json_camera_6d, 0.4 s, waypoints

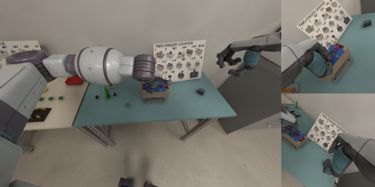R 382 -103 422, 0 63 78, -26 -75 61, 13, tips 24 34 133, 26 82 135, 9 54 93. L 75 -32 583, 1 62 78, -35 74 -58, 27, tips 21 -34 153, 34 -81 154, 9 -81 154. Base. Head 11 51. Camera 561, 0 -63 -77
{"right": {"position": [0.382, -0.103, 0.422], "rotation": [-0.967, 0.202, -0.158, -0.256, -0.749, 0.611], "gripper": 0.013, "thumb": [0.024, 0.034, 0.133], "index": [0.026, 0.082, 0.135], "middle": [0.009, 0.054, 0.093]}, "left": {"position": [0.075, -0.032, 0.583], "rotation": [0.937, 0.272, -0.221, -0.350, 0.736, -0.579], "gripper": 0.027, "thumb": [0.021, -0.034, 0.153], "index": [0.034, -0.081, 0.154], "middle": [0.009, -0.081, 0.154]}, "base": [0.000, 0.000, 0.000], "head": [0.185, 0.885]}

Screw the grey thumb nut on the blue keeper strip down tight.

{"right": {"position": [0.382, -0.103, 0.422], "rotation": [-0.967, 0.201, -0.158, -0.256, -0.749, 0.611], "gripper": 0.014, "thumb": [0.024, 0.034, 0.133], "index": [0.025, 0.082, 0.135], "middle": [0.009, 0.054, 0.093]}, "left": {"position": [0.076, -0.032, 0.583], "rotation": [0.924, 0.298, -0.241, -0.383, 0.726, -0.571], "gripper": 0.018, "thumb": [0.021, -0.036, 0.154], "index": [0.033, -0.077, 0.154], "middle": [0.009, -0.075, 0.155]}, "base": [0.000, 0.000, 0.000], "head": [0.185, 0.885]}
